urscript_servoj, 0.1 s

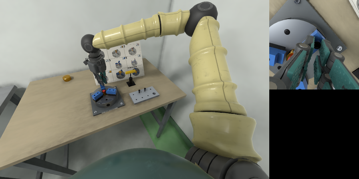R joints 121 29 68 108 -66 -77 -142, 663 -9 123, 0 -1 -100, 55 -83 0, 12. Torso joints 530. Base. Head -21 44. Camera 127 -30 523, 67 -26 -69, -36 -93 0
servoj([2.1157, 0.5026, 1.1828, 1.8921, -1.1471, -1.3426, -2.4817])
rq_move(228)
set_torso([0.530])
set_base([0.000, 0.000, 0.0000])
set_head([-0.3635, 0.7645])

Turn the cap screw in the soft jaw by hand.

servoj([2.1569, 0.4798, 1.1372, 1.8901, -1.1095, -1.3064, -2.1113])
rq_move(255)
set_torso([0.529])
set_base([0.000, 0.000, -0.0001])
set_head([-0.3609, 0.7645])
